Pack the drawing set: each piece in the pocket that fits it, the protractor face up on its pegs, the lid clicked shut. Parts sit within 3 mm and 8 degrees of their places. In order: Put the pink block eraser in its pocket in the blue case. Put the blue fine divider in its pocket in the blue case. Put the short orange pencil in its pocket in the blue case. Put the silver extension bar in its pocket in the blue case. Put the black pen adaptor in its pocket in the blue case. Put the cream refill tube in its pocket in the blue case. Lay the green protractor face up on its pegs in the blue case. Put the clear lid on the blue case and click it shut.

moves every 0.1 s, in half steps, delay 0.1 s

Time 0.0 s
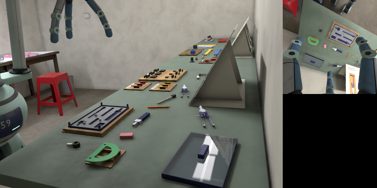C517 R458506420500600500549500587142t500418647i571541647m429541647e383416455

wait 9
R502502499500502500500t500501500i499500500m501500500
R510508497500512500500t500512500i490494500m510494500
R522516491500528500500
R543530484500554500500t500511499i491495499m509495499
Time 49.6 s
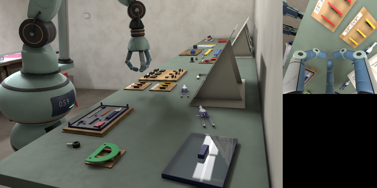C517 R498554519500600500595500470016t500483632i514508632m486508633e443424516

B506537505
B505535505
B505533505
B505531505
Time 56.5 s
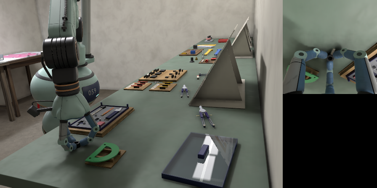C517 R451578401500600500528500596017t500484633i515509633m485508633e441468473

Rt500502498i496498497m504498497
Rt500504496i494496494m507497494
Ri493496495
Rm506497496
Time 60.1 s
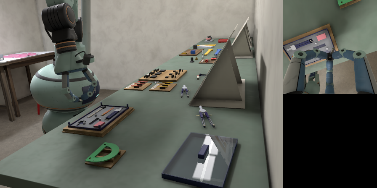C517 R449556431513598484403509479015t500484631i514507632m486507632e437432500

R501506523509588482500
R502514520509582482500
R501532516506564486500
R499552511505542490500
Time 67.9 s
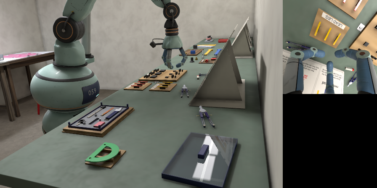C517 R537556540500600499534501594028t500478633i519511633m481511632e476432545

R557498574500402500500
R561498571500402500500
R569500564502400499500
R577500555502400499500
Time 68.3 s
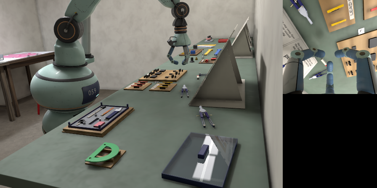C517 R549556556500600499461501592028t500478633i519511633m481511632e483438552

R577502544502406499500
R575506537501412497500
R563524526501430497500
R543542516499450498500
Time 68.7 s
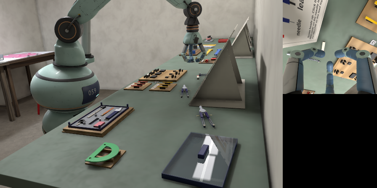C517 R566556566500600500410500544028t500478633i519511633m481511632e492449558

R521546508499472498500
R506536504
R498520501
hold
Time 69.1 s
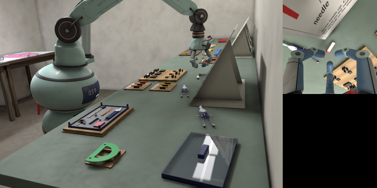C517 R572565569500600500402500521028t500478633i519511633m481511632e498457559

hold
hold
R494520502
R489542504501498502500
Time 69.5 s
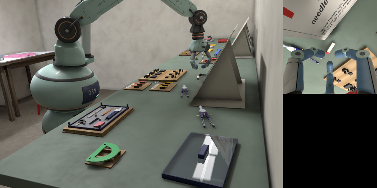C517 R571566569501600500402501522028t500478633i519511633m481511632e498457559

R490552503
R494550502
R496538501
R500524500
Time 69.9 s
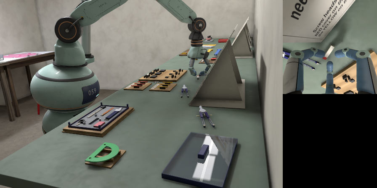C517 R570575569500600500402500521028t500478633i519511633m481511632e500462560

R500512500
R500504500
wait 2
Rt500505500i496498500m504498500
hold
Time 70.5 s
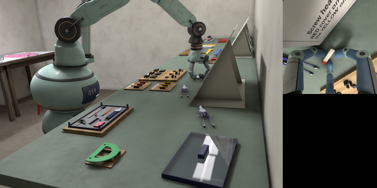C517 R570579569500600500402500521028t500478633i519511633m481511632e501464560

Rt500505500i496498500m504498500
Rt500504500i496497500m504497500
Rt500504500i496497500m504497500
Rt500499500i495497500m504497500
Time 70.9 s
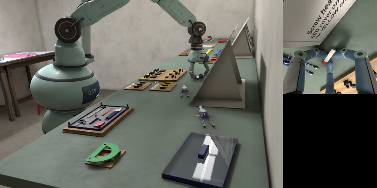C517 R570579569500600500402500521019t500483633i515509633m485509633e501464560

Ri495497500m499500500
Ri497498499
Rt500504498i498499498m503498498
Rt500507497i496498496m507496496
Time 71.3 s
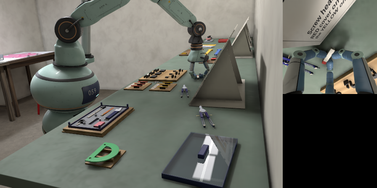C517 R570579569500600500402500521015t500482633i511507633m486508633e501463560

Rt500508496i495496495m509495495
Rt500506497m506496496
Rt500506497m504495497
R500498500i495495496m504495496
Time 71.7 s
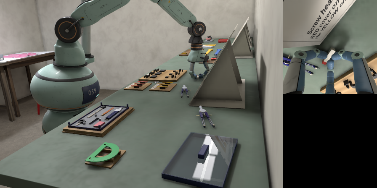C517 R570579569500600500402500521010t500484632i509507631m491507631e501464560

R500488500m504495497
R497470497500502500500
R484442490499510498500
R467420481499520498500
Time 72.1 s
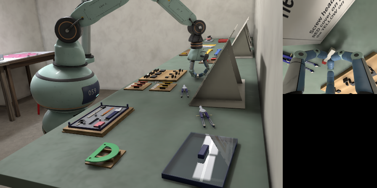C517 R569576569500600500402500521008t500484633i508507631m492507631e500461560

R439418467497538499500
R415432452497554499500
R407456431496564499500
R409474412495570497500
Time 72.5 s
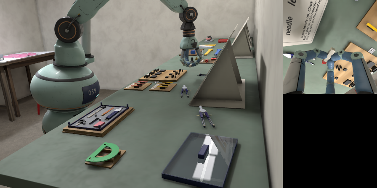C517 R557560562502600499411502546008t500484633i508507631m492507631e488443556

R416488397497572497500
R422494388497572497500
R428498387496572495500
R428500387496572495500
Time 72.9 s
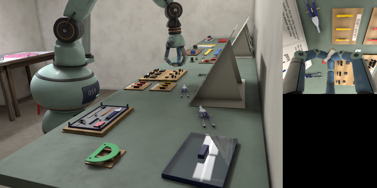C517 R539556542504600495447506584008t500484633i508507631m492507631e476432547

R427502389496572495500
R425502392496570493500
R425502392496572493500
R425502392498572492500
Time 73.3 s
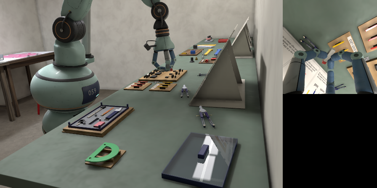C517 R523556518505599491497509600008t500484633i508507631m492507631e467427539

R424502394497570490500
R422502395497572490500
R420500395499572490500
R417500392499572490500
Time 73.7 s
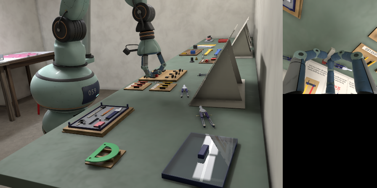C517 R507556495506599487549508587008t500484633i508507631m492507631e459425532

R417498392498570488500
R418498394498570488500
R416498397498570488500
R413500398500570487500
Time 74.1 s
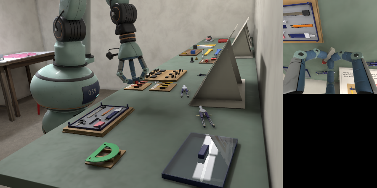C517 R489556472508598484587501550008t500484633i508507631m493507631e453424524

R414500397500570485500
R419500398500568485500
R425508404500564485500
R433518416500558487500
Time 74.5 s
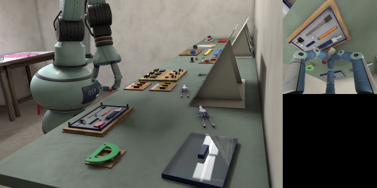C517 R470556450509598480600490500008t500484633i507507631m493507631e447426514

R451540438501544489500
R468558460500528494500
R483554480
R494536496
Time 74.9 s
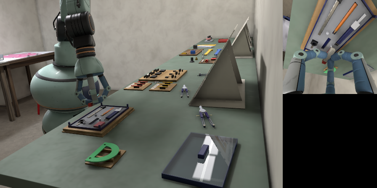C517 R459563436510597478593483467008t500484633i507507631m493507631e444433502

R499518503
R501506502
hold
hold
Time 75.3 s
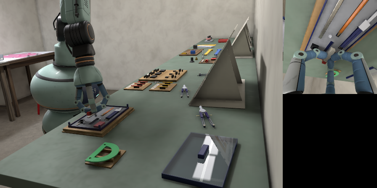C517 R458568436510597477593483466008t500484633i507507631m493507631e445436498

R502516499494504500500
R500530500490506501500
R500528500
R500516500
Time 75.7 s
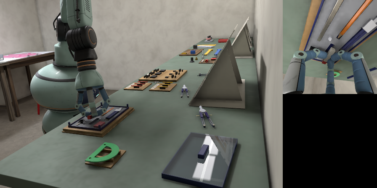C517 R458572436509596473592482465008t500484633i507507631m493507631e446438497

R500510500498500501500
R499510503
hold
R499504503
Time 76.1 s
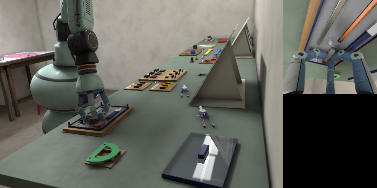C517 R458575436508596472592482465008t500484633i507507630m493507631e447439496

R501502504504500505500
R504502505506502511500
R503502501
hold
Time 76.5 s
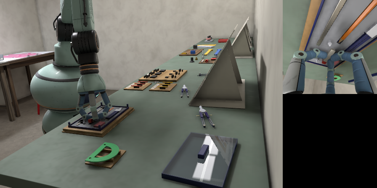C517 R458575436504597474592487464008t500484633i506507630m493507631e448440496

hold
R500500500t500504498i499497499m502497498
Rt500502499i500499499m501499499
Rt500499500i501501500m499501500
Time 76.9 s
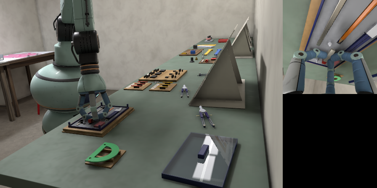C517 R458575436503597474592487464008t500484633i507507630m493507631e448440496

R500498500t500497500i503502500m497502500
R500496500t500495500i504502500m495502500
R500492500503500501500i504502500m496502500
R501474497516500503500t500499500i505502501m495502501
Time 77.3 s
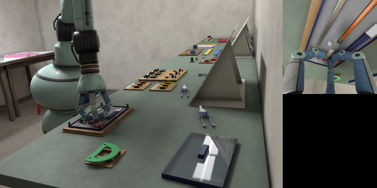C517 R458574437503597475592487464015t500481633i509509630m490509631e448439496

R501454496528500503500i505501502m496501501
R499444496533500504500i505500502m496500501
R501442497531500505500
R502442499520500504500m498500501
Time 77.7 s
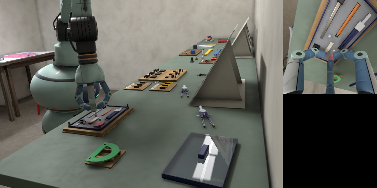C517 R458565436501600494593497462021t500480633i515510632m485510632e446438497

R501446502
R499468503502500499500
R500488500i501500500
hold
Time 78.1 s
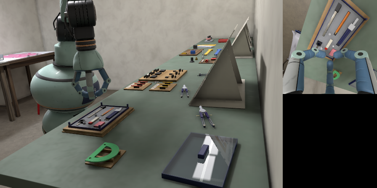C517 R458556437500600500592500462022t500480633i516510632m484510632e444435500

hold
hold
Rt500493506i507504506m493503506
Rt500475514i523513515m476513515
Rt500452515i539523516m460522516
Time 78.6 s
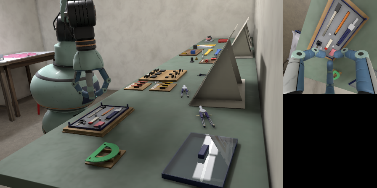C517 R458556437500600500593500462025t500479634i518510633m483510634e444435500

Rt500451508i546526508m454527508
Rt500463501i532519501m468519501
Rt500480497i520511497m481511497
hold
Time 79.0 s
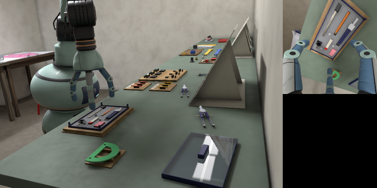C517 R458556437500600500593500462129t500427648i563536649m437536649e444435500

hold
hold
B499497500
B498492500
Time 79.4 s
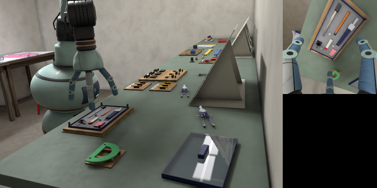C517 R458556437500600500593500462142t500418646i571541647m430540647e444435500

B497487500
B496482500
B494477500
B493473500
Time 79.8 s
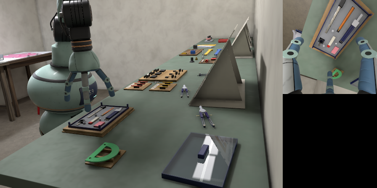C517 R455556433500600500593500462142t500418646i571541647m430540647e441435496

B493470500
B492467500
B491465500
B491464500
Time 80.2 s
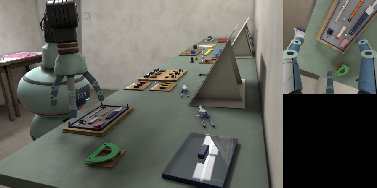C517 R447556422500600500593500462142t500418646i571541647m430540647e433435485

B491463500
B491463500
B491464500
B492467500
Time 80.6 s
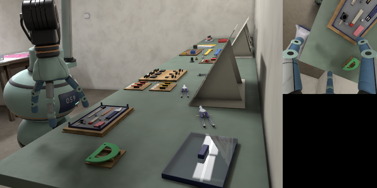C517 R437556409500600500593500462142t500418646i571541647m430540647e424435472

B493470500
B493473500
B494478500
B495482500
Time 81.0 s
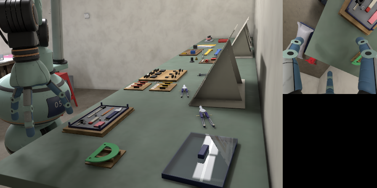C517 R429556398500600500593500462142t500418646i571541647m430540647e415435461

B497487500
B498491500
hold
hold
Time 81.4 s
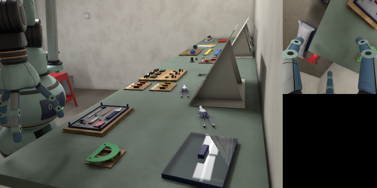C517 R425556393500600500593500462142t500418646i571541647m430540647e412435456

R501500502
hold
hold
hold
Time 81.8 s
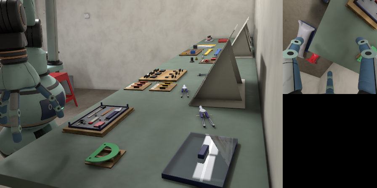C517 R425556393500600500593500462142t500418646i571541647m430540647e411435456

hold
R516500497t500507501i494497500m505497500
R534500493t500513501i490494500m510495500
R563500486t500513500i490495499m509495499
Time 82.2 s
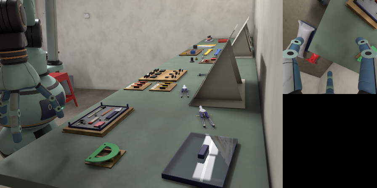C517 R426556392500600500593500462142t500419646i570540647m431540647e412435456

R588500478t500509499i491495499m509495499
R610500477500502500500t500505499i490495499m509495499
R620500476t500504500i489494500m510494500
R623500477t500505500i489493500m511494500
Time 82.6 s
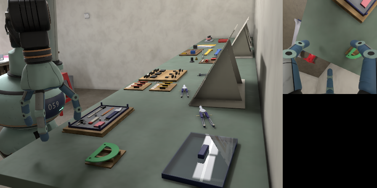C517 R444556388499600500592501461116t500433646i557533646m443533647e419441453

R615504480t500507500i489493500m511494500
R591514483499502498500t500508500i491494500m510494500
R563526488t500508500i495497500m504497500
R535534493t500508500i497498500m504497500
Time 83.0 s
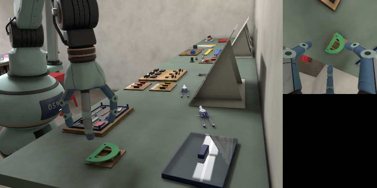C517 R468557384499600500592501461092t500441646i544525646m456526646e430452449

R511532496t500509500
R502520499t500499500i496498500m504498500
Rt500508500i486492498m514492498
Rt500503500i496498500m504498500
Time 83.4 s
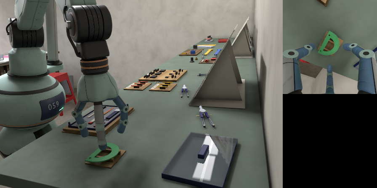C517 R473563383500600500592501460080t500450647i541523646m459523646e433458447

Rt500513499i489494498m511494498
R500502500t500501500i507504501m493504501
R503518501t500499500i507504501
R506536504
